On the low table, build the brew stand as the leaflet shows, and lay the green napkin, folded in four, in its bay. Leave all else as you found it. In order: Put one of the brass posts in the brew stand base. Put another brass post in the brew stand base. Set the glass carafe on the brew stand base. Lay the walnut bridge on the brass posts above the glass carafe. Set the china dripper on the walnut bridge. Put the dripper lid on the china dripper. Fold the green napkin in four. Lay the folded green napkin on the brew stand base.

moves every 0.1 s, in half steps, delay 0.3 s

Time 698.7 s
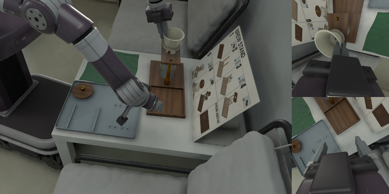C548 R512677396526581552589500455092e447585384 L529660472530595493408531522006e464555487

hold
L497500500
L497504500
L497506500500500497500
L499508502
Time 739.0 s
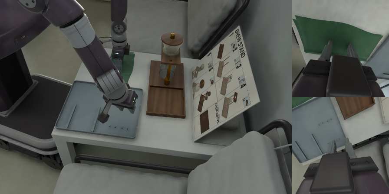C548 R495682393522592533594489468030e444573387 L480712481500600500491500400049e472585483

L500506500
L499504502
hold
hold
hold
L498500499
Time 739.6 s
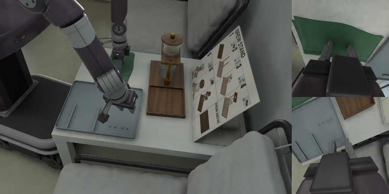C548 R495682393522592533594489468030e444573387 L480713481500600500491500400049e472587483

L498502499
hold
L499502502500500500496
hold
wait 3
L497502500500500500497
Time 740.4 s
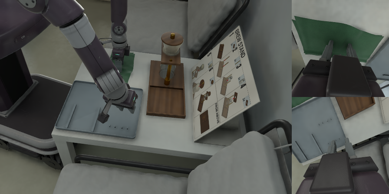C548 R495682393522592533594489468030e444573387 L480714481500600500491500400045e472587483

L497502500500500500509
hold
L497502500500500500496
hold
L499502502500500500497
hold
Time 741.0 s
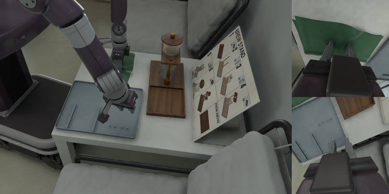C548 R495682393522592533594489468030e444573387 L480714481500600500491500400041e472587483

hold
hold
L497502500500500500497
hold
hold
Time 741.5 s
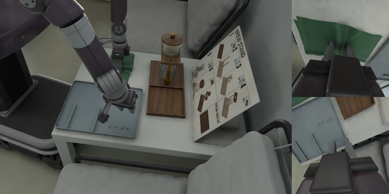C548 R495682393522592533594489468030e444573387 L480714481500600500491500400038e472587483

hold
hold
hold
L499502502500500500495
L500500500
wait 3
L497500500500500500495
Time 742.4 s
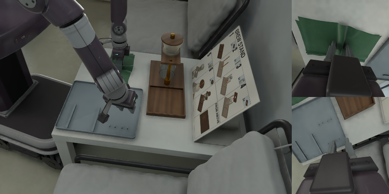C548 R495682393522592533594489468030e444573387 L481713481500600500491500400030e472587483

hold
L497500500500500500495
hold
L499500502500500500495
hold
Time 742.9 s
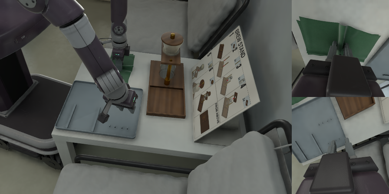C548 R495682393522592533594489468030e444573387 L480713481500600500491500400020e472587483

hold
L498500499500500500495
hold
hold
L499500502
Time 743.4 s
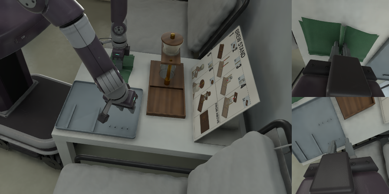C548 R495682393522592533594489468030e444573387 L480713481500600500491500400010e472587483

L499500502500500500497
hold
hold
hold
hold
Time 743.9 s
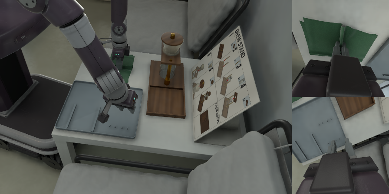C548 R495682393522592533594489468030e444573387 L480713481500600500491500400008e472587483

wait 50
L497494500
L497486500
L498478499
L498472499
L500470500
L500470500
L498470499
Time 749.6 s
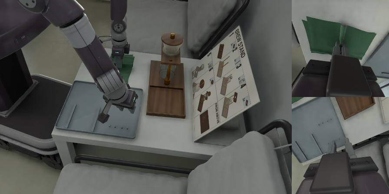C548 R495682393522592533594489468030e444573387 L480709481500600500491500400008e472582483

L498470499
L497470500
L496472502
L497472500
L499470502
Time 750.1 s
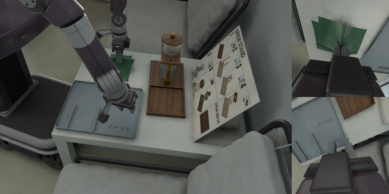C548 R495682393522592533594489468030e444573387 L480701480500600500491500400008e472574483

L499470502
L500470500
L500470500
L497470500
L497470500
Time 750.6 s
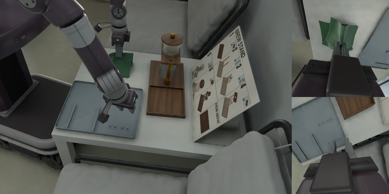C548 R495682393522592533594489468030e444573387 L480693481500600500491500400008e472566483

L498472499
L497476500
L496478502500500500500
L499482502
L497488500
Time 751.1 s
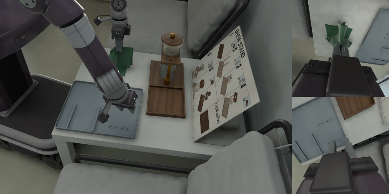C548 R495682393522592533594489468030e444573387 L480685480500600500491500400008e472558483

hold
hold
hold
hold
hold
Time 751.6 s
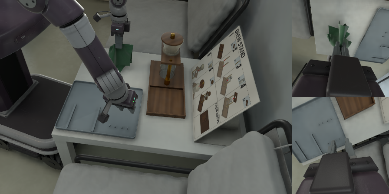C548 R495682393522592533594489468030e444573387 L480682481500600500491500400008e471555483

hold
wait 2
L499498502
L499490502
L497482500
L497476500
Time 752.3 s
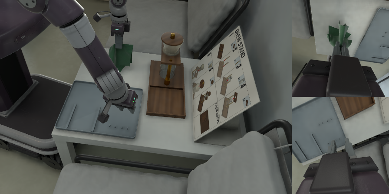C548 R495682393522592533594489468030e444573387 L480682481500600500491500400008e471555483

L497472500
L499474502
L499484502
L500492500
hold
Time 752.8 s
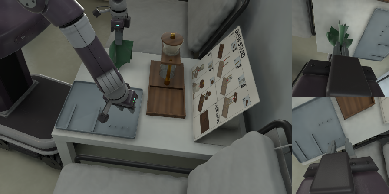C548 R495682393522592533594489468030e444573387 L480676481500600500491500400008e468550484

hold
hold
hold
hold
hold
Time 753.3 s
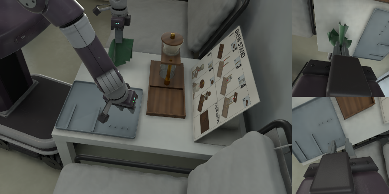C548 R495682393522592533594489468030e444573387 L480675481500600500491500400008e468549484

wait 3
L493490502500500503500
L489482504501500506500
L485476503502500507500
L482472504504500511500
L482470504505500514500
L482470504503500512500
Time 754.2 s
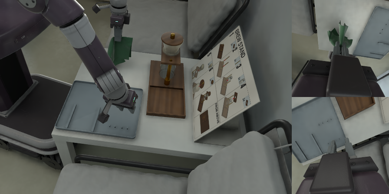C548 R495682393522592533594489468030e444573387 L478672481496600501491500400008e465546485

L483472502501500511500
L486474502503500510500
L490480503502500507500
L493488502501500506500
L496494502
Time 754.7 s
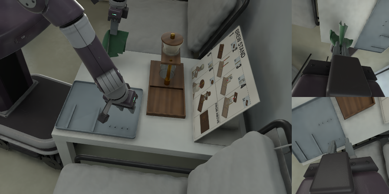C548 R495682393522592533594489468030e444573387 L474664482486599504490502400008e460541486

hold
hold
hold
hold
hold
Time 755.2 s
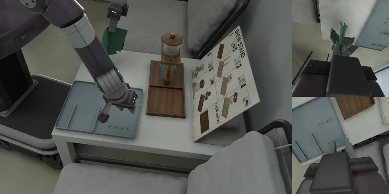C548 R495682393522592533594489468030e444573387 L473662482483598504490503400008e460540486

hold
hold
hold
hold
hold
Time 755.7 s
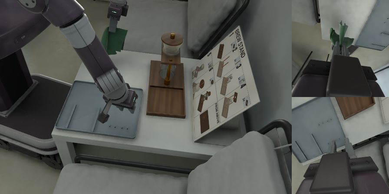C548 R495682393522592533594489468030e444573387 L473663482483598504490503401008e460540486

hold
hold
hold
hold
hold
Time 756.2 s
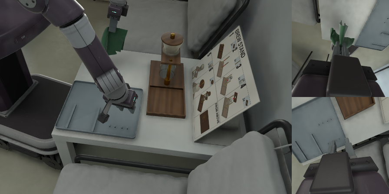C548 R495682393522592533594489468030e444573387 L473663482483598504490503401008e460540486

hold
hold
hold
hold
L501506498501500498500
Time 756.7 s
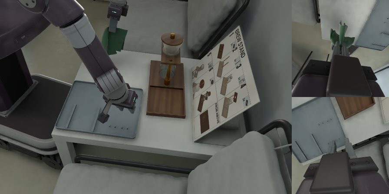C548 R495682393522592533594489468030e444573387 L473663482483598504490503401008e460540486

L505514496500500497500
L511520496498500496500
L512524497499500494500
L515526497498500493500
L515528497498498493500
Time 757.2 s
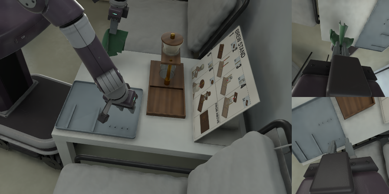C548 R495682393522592533594489468030e444573387 L475666482485599504490503401008e462543485

L516526495498500493500
L518522493498500493500
L518520493499500492500
L520520493497500490500
L523518493497500490500
